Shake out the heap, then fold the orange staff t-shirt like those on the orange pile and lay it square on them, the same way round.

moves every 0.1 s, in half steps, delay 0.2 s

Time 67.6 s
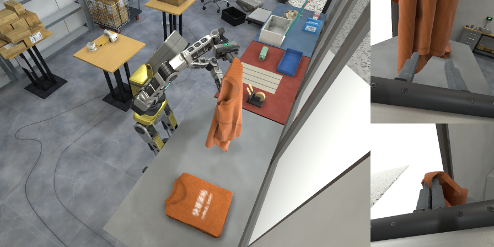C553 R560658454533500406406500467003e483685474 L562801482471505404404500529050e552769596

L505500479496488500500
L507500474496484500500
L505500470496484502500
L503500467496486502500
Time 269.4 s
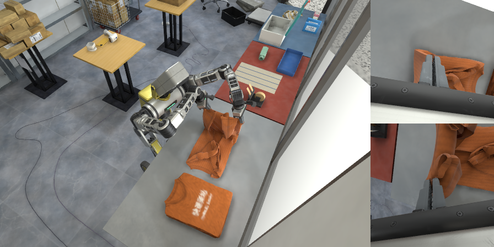C553 R544781499548586516491523403004e479745430 L594783471531594484455500411003e572748550

R503500510500496500500 L507500519500496500500 B500500492
R503500510 L506500517500496500500 B500500494
R503500510500498500500 L505500515500496500500 B500500496
R502498508500498500500 L504500512 B500500497
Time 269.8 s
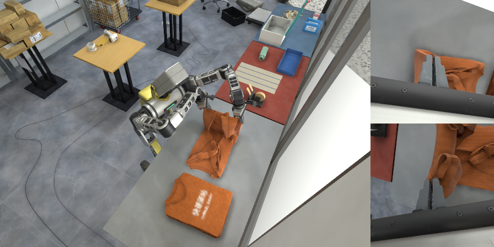C553 R544781499548587516491523403004e478745431 L594783472531594485455500411003e573749550

R501498506 L504500507500498500500
R500500504500498500500 L503500505
L504500507
R499500503
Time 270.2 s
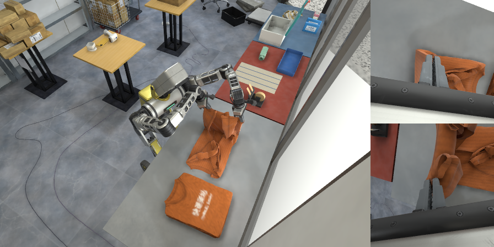C553 R544781500548586516492523403004e479745432 L595783473531594485456500410003e574749551

hold
hold
R500500500 L500500500
hold
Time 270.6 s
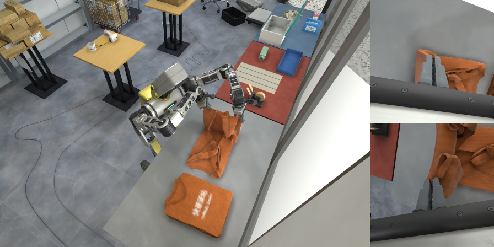C553 R544781501548586517493523403004e479745432 L595783474531594485456500410003e574749552

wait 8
R500500500
hold
hold
hold
hold
R499500498 L499500498
R493500490499504503500 L495500489
R486500476498510505500 L489500479
R478500462497518508500 L482502464500498500500
R472502454498522510500 L478502453501498502500
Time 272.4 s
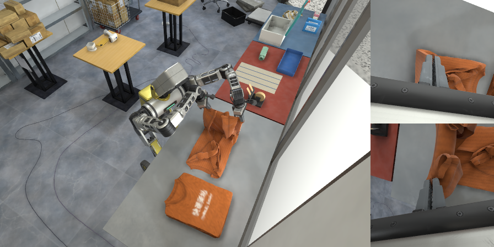C553 R543782499547587515491522403004e478744431 L594783472531594485456500410003e573749550

R468504447496526511500 L476504447499498503500
R465506439496528513500 L474506444499498503500
R465506439496528513500 L471506443
R466504441496528513500 L471508443500498500500
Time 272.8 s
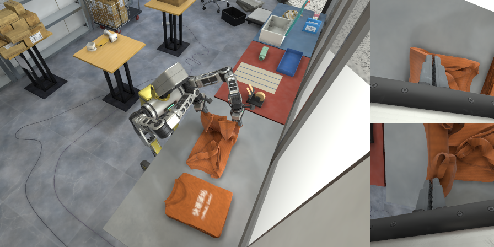C553 R537782488542590505472519406004e471743426 L589784462529595486458499409003e571748539

R467506443495528516500 L475510446499496503500
R467508445496528513500 L476510447499496503500
R468512447496526511500 L475514450
R470516446497524508500 L474518448500498500500
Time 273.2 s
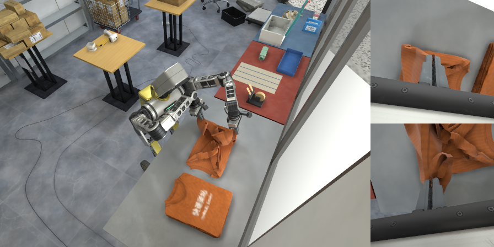C553 R529784475533594494451512413004e465741422 L583786450528595487460499409003e567748526

R471522447497522508500 L475524450499498503500
R473530446499522507500 L475530450499498503500
R474538448499522507500 L476534452
R472542449499522507500 L476538454500498500500
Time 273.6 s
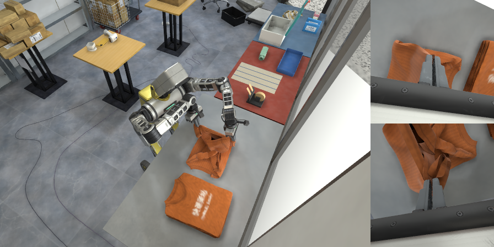C553 R523788463525596487436507424004e459743417 L577790438527596487461498408003e563750515

R474542453498522505500 L478540457501498502500
R476542456498522505500 L478542462499498503500
R477544460498520505500 L479542463499498503500
R479544463497518504500 L482542464
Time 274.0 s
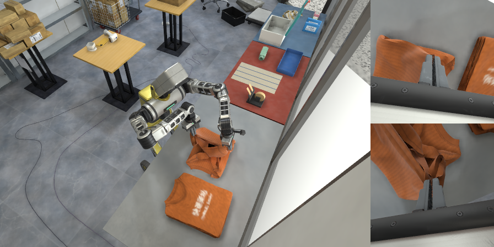C553 R517797452519597483424503435004e453748412 L572799428525596488462499407003e558755506

R482544464498516501500 L483544466
R482546469498516501500e481516485 L485546470500500500500
R483550471498514501500e482516487 L486548471
R486550471498514501500 L486548473
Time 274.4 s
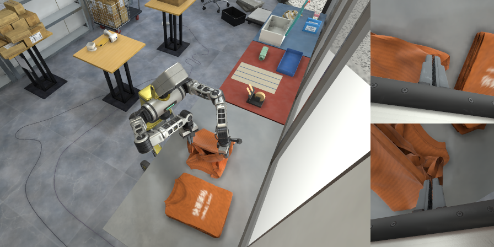C553 R512807444514597480416501446004e449752408 L568809421525596488463498407003e553761499

R486546476498514501500 L488544477501500502500
R488540481500512500500 L491538482
R494530488500508500500 L494530488
R495522491 L495522491
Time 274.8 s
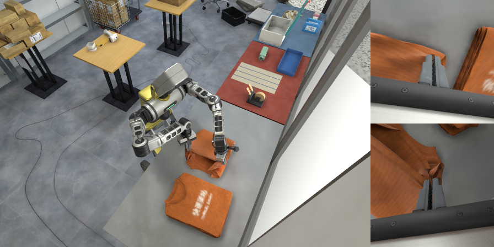C553 R509818438512597477410500455004e447757406 L565819415523597489463499407003e549768493

R497510495498502501500 L498510496
hold
R500500500500502500500
hold
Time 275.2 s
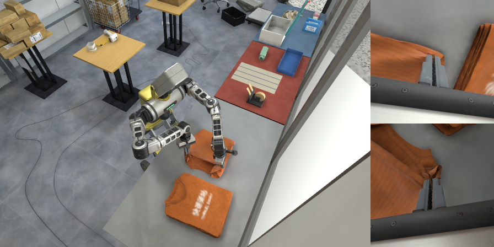C553 R508822436511597476409500458004e447758405 L564823414524597489463498407003e548769492

L500500500
hold
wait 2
R501504497500504500500 L499506498
R502510495497508499500 L498512496
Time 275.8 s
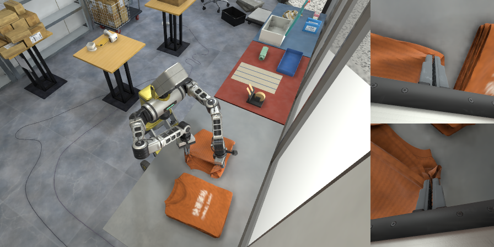C553 R508822436511597476409500459004e447758405 L564823414524597489463498407003e548769492

R504518491497512499500 L497518495
R504524489497516499500 L497524495
R504528487497518499500 L498528492
R504530487497520499500 L498530492
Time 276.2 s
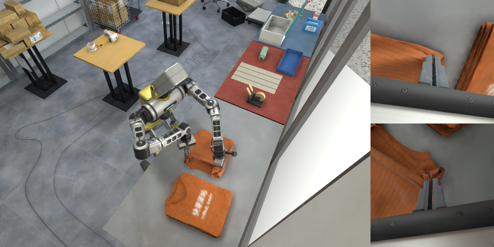C553 R509826435509596474406500467004e448759405 L563826413524597489463498407003e547772491

R503530487495520498500 L496532493
R502532490495520498500 L497532495
R501532493497514499500 L497532495
R502532495e509510500 L498532496
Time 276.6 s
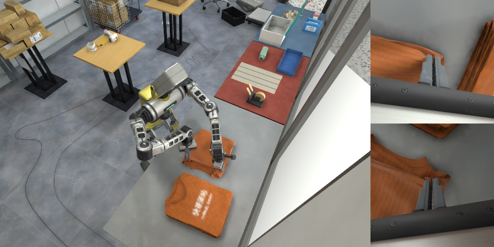C553 R510833432506595470402500481004e452763405 L563833411524597489463498407003e545776489

R500530496 L498528496
R499524498 L499524498
R499518498 L499518498
R500512500 L500514500
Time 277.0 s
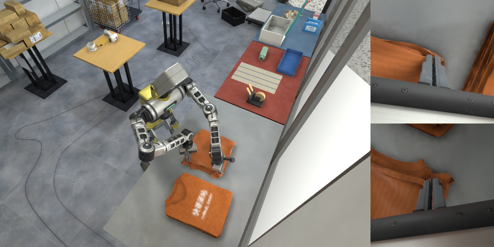C553 R510839431505595469401500483004e453765405 L563840411524597489463498407003e544779489

R500508500
hold
hold
hold
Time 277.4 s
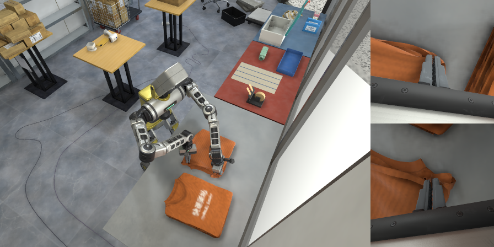C553 R510841431505595469401500483004e454766405 L563841411524596489463498407003e544780488

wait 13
R500492500502496499500
R501484502503488501500
R503474505504482503500
R504468507505476502500
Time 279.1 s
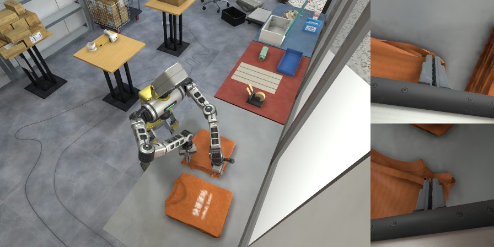C553 R510839431506595471402500479004e452765404 L562841411524596489463498407003e544780488

R501464506506472504500
R501462506508470503500
R504466507508468503500
R502470508506468504500
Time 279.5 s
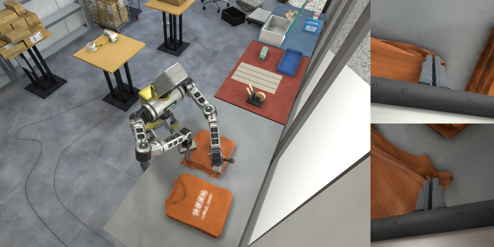C553 R510831433510597477409500459004e448763404 L563841411524597489463498407003e544780488

R502476508504468504500
R501480506504466503500e487490500
R502482504501466502500
R501482506501466502500
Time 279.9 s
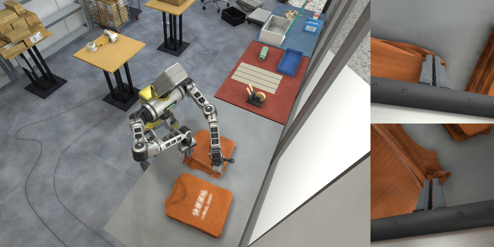C553 R511826434513598484422500438004e444761404 L563841411524597489463498407003e544780488

R501484506501466502500
R500484504499468503500
R500486504499468503500
R503486505501466502500
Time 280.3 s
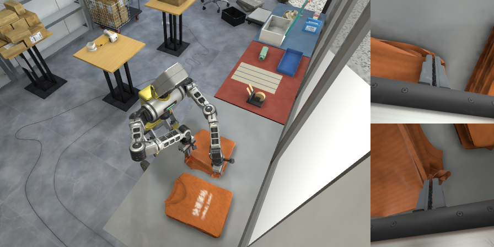C553 R511822435515598487440498420004e443760403 L562841411524597489463498407003e544780488

R501488506501466502500
R501490506499466503500
R500492504499466503500
R500494504501468502500
